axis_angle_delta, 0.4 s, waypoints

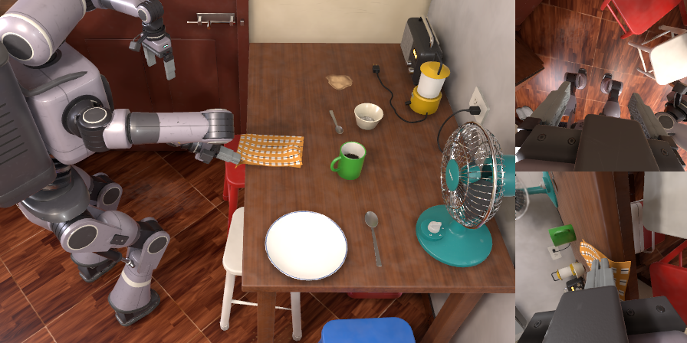R 409 -359 31, 58 -69 -43, -28 32 -90, 2. L 403 -11 205, 0 0 -100, 0 -100 0, 94. Camera -295 -1172 1166, 47 47 -75, 71 -70 0

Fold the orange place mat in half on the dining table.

right position: -0.1 1.3 -1.0; rotation: -0.06 -0.02 -1.00 3.8; gripper: 0.0
left position: 0.0 0.0 0.0
